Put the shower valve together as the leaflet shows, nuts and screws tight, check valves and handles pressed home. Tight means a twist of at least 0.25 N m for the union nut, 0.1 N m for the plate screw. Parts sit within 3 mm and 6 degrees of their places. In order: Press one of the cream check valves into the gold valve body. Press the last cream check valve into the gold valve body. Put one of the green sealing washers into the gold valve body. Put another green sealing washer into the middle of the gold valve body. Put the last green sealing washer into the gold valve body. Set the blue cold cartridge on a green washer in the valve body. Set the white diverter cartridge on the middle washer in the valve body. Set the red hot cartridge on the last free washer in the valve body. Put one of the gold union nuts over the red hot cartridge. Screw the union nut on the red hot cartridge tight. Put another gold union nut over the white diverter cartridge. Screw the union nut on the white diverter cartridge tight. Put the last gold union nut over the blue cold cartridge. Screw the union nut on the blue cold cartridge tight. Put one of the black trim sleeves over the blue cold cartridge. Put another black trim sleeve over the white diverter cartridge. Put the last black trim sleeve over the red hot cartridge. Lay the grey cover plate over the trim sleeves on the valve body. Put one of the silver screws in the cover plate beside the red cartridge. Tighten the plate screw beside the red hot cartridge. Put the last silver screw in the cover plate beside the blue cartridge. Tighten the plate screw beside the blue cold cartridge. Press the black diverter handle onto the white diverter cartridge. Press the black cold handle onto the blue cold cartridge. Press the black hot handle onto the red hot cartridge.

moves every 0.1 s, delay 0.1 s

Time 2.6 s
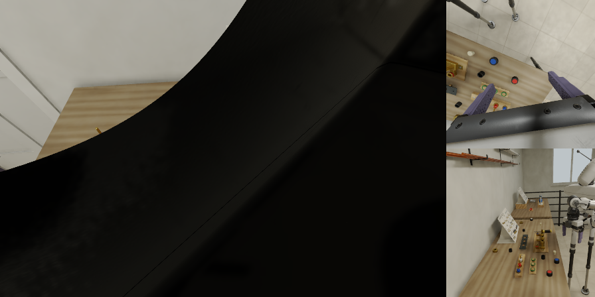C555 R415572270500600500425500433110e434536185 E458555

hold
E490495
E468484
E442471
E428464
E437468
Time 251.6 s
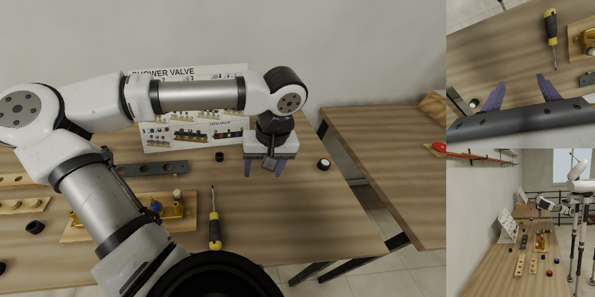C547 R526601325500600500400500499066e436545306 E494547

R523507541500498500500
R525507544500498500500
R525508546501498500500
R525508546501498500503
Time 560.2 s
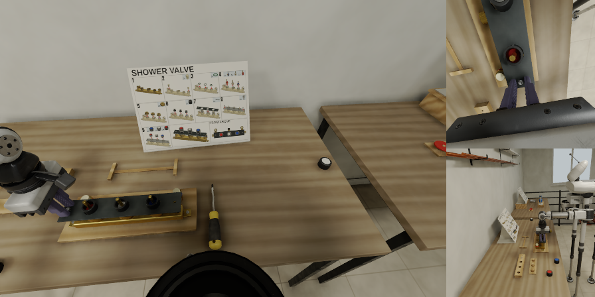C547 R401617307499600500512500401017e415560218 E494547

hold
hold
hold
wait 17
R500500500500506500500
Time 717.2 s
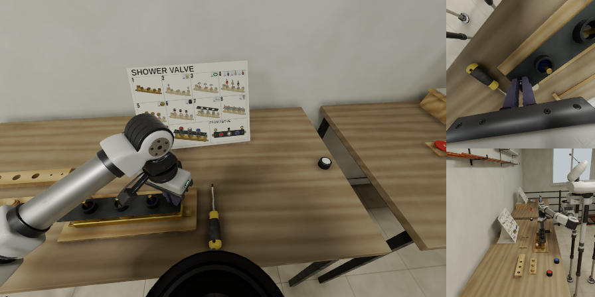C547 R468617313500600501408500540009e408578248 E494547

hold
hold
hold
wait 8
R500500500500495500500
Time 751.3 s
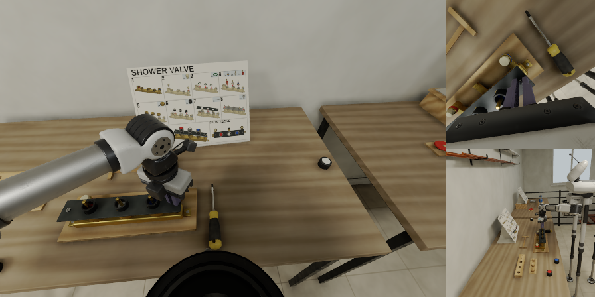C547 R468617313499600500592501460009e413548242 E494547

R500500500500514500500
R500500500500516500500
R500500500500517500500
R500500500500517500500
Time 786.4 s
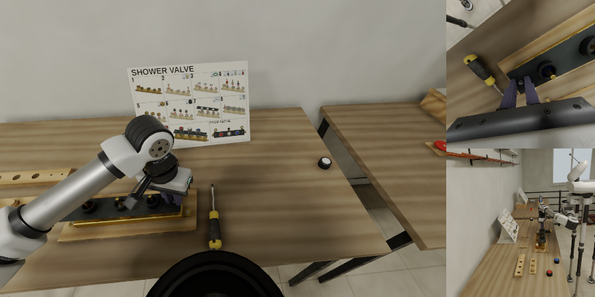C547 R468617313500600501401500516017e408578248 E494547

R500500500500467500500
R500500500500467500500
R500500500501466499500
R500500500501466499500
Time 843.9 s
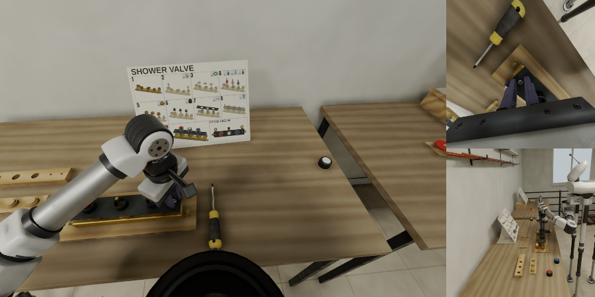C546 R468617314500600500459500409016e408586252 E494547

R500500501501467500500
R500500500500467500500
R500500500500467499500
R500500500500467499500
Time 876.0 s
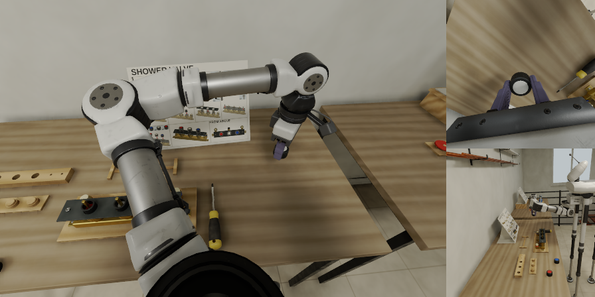C547 R539603343500600501446501416039e454552323 E494547

R448496482
R449496481
R450496481
R450496481
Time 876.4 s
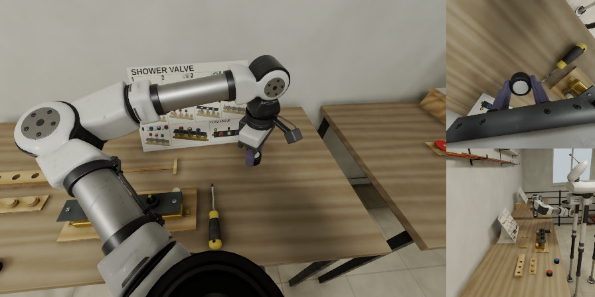C547 R519601336500600501446501416039e435554309 E494547

R450496481
R450496481e467504446
R449496481e471497440
R449496481e475498438
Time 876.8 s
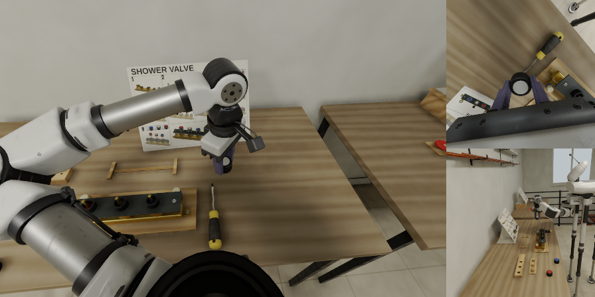C546 R501599330500600501445501417039e420557291 E494547

R449496481e480494435
R449497480e485500435
R449496480e490498434
R449497481e495499437
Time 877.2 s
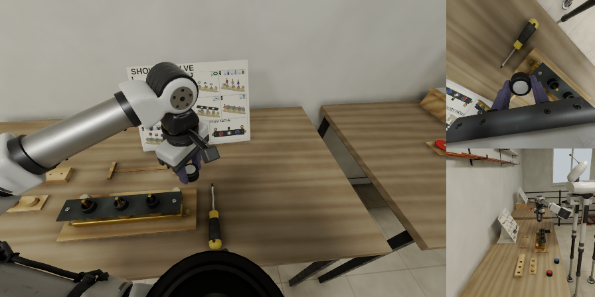C546 R478598321500600501445501417039e411555265 E494547

R448497484e501493440
R448499487e504495446
R448499489e506499454
R449500491e508493460
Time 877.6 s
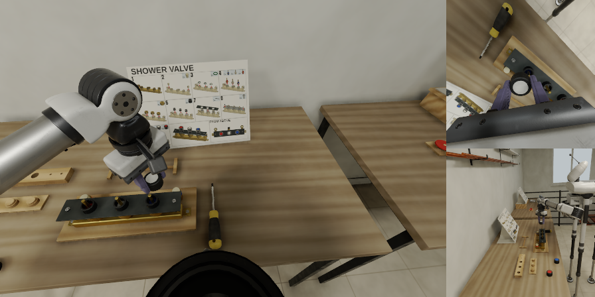C546 R457597315500600500445501417039e411555241 E494547

R454500492e508495468
R459500493e505500477
R467504495e502509485
R475508497e501509490
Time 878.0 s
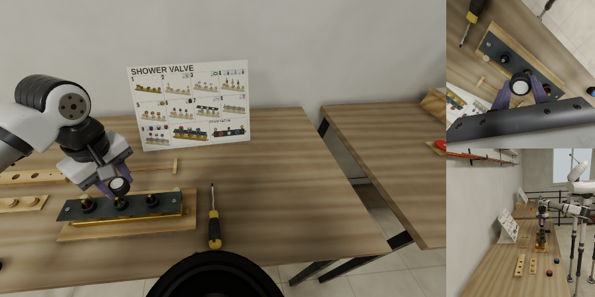C546 R439597312500600500445500417039e413554227 E494547

R486513498e500509494
R495514499
R499511500
R501507500
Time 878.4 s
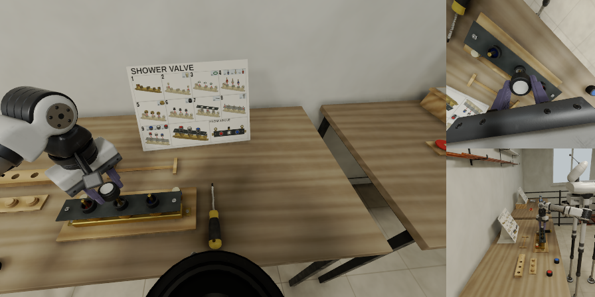C546 R434602311500600500445500417039e413557224 E494547

R500503500
hold
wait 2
R501500500
R502502500
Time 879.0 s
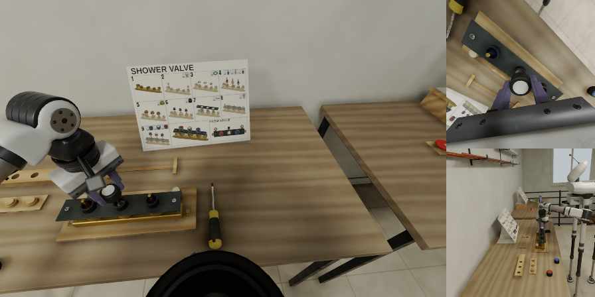C546 R434603311500600500445500416039e413558224 E494547

R502504501
R502505501
R501504500
R500504500
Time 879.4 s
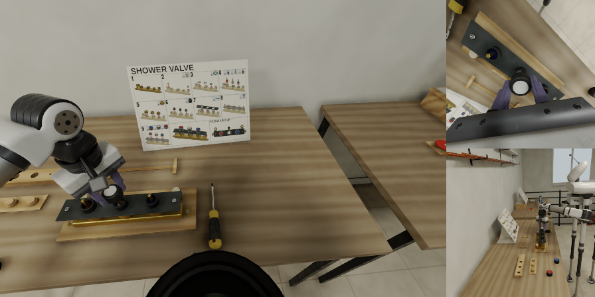C546 R435604312500600500445500416039e413559225 E494547

R500504500
R500504500
R500504500
R500504500
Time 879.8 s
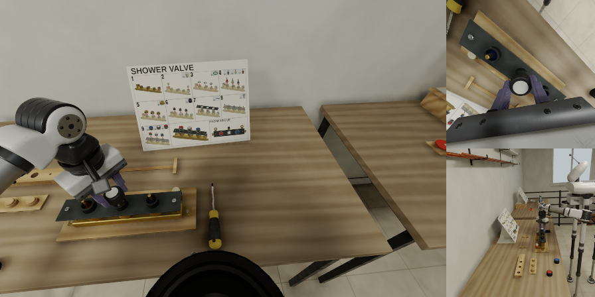C546 R435606311500600500445500417039e413560224 E494547

R500505500
R500506499
R500505499
R501504499
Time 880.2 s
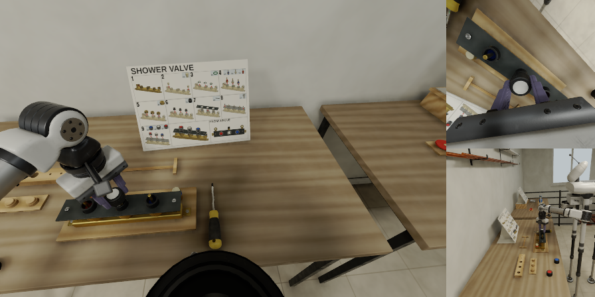C546 R435608312500600500445500416039e413561224 E494547

R501504499
R501504499
R501505500
R500505500
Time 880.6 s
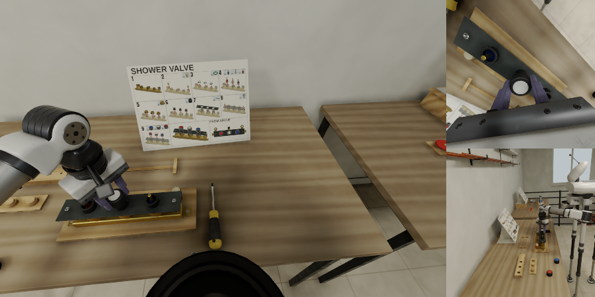C546 R435609312500600501445500416039e412561224 E494547

R500505500
R501506499
R500500500
hold
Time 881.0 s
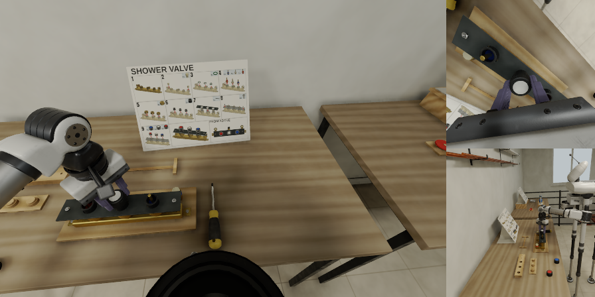C546 R434610312500600501445500416039e412562225 E494547

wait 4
R501500500
R501501499
R501502499
R501503499
R501504499
R501505499
R501506499
hold
R500500500
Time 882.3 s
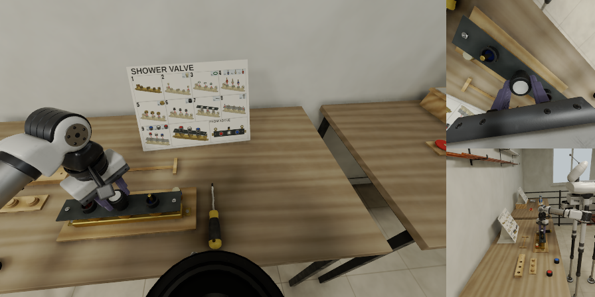C546 R434610312500600501445500416039e412562224 E494547

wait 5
R501500499
R501499499
hold
hold
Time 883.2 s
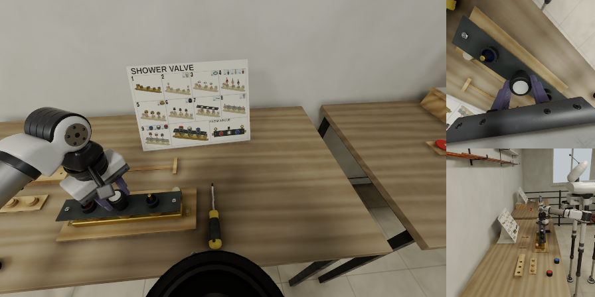C546 R435610312500600501445500416039e412562224 E494547

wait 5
R501498499
hold
R500497500
hold
hold
hold
hold
R500500500
hold
hold
hold
R500500500500500500514
hold
hold
hold
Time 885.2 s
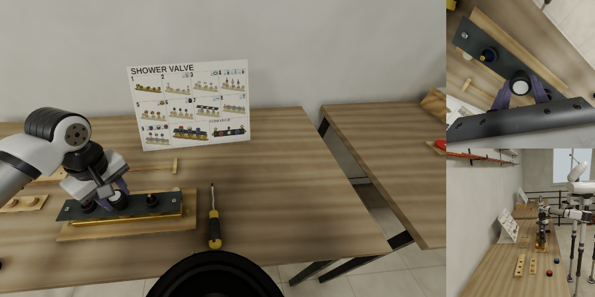C546 R434610312500600500445500416042e412562224 E494547

hold
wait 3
R500493500
R501485500500500500504
R500477500
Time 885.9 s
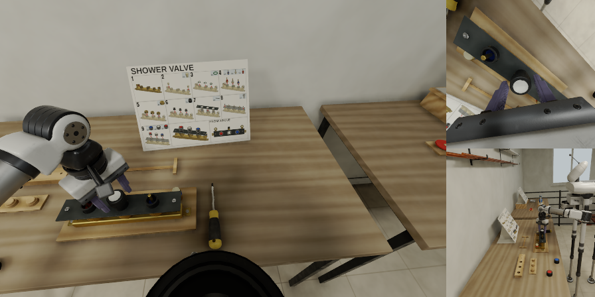C546 R435608312500600500445500416053e412562224 E494547

R498474499500500500506
R486476495500498500500
R474482489500497500505e508488485
R461491484500495500500e510493478
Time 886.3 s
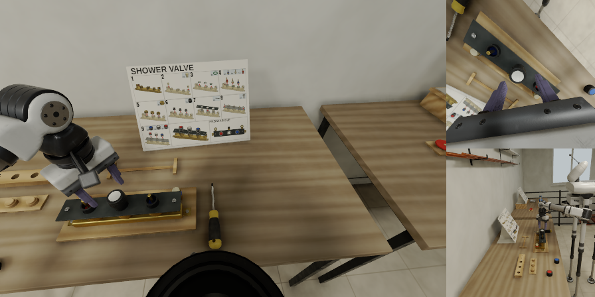C546 R433600311500600500446500416059e413557224 E494547

R453499481500494500500e509500477
R449504479500493500500e510498478
R448505479500493500500e511490480
R449507478500493500500e509494484
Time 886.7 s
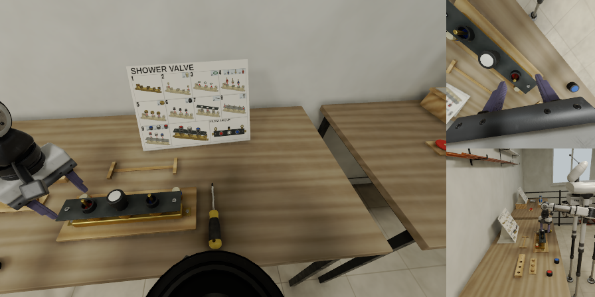C546 R413598303500600500453500412060e417556215 E494547

R450510479500493500505
R451515479500493501500
R452518479500493501503e499519493
R454520478500493501500e496528496
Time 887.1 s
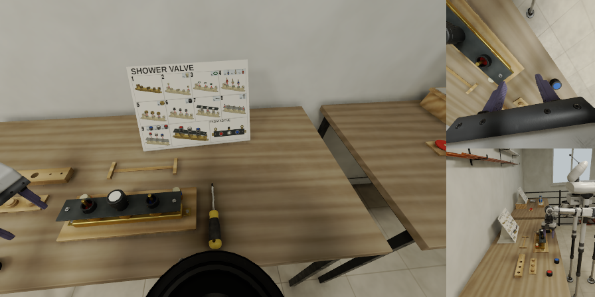C546 R392603295500600501462501407060e419556209 E494547

R454520479499493500504e496526499
R454520479499493501500
R455520480500493501500
R460520482500494501500
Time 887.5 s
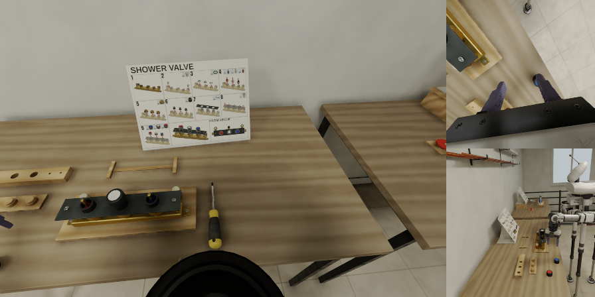C546 R374610286501600500471500404063e418565209 E494547

R466522485500495500500
R475523491
R482524494
R488521497
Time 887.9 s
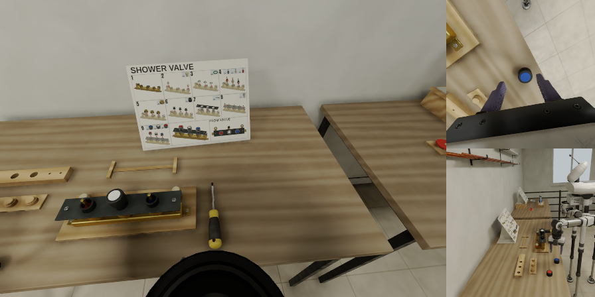C546 R361619281501600500477500403064e417569210 E494547

R492518497
R495512499500500501500
R497507499
R498503500
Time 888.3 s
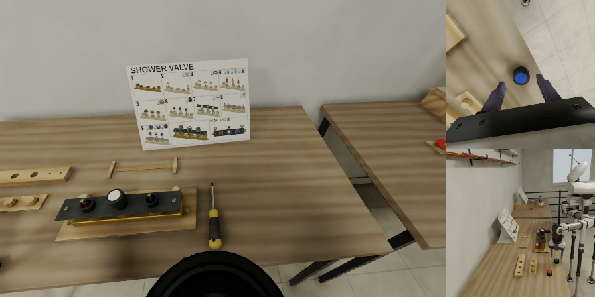C546 R358626280500600500477500403064e416573211 E494547

hold
hold
hold
R501503500500500500503
R501506500500500500494
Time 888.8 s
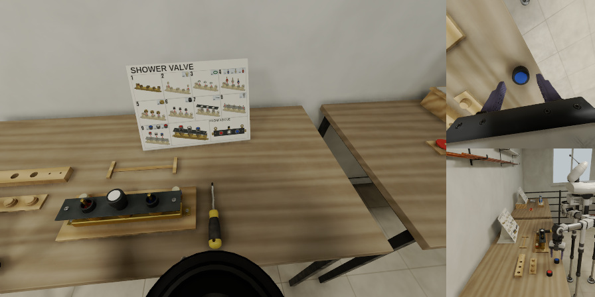C546 R358626280500600500477500403064e416573211 E494547

R501510499
R500512499500500500488
R500513500
R500512500500500500494
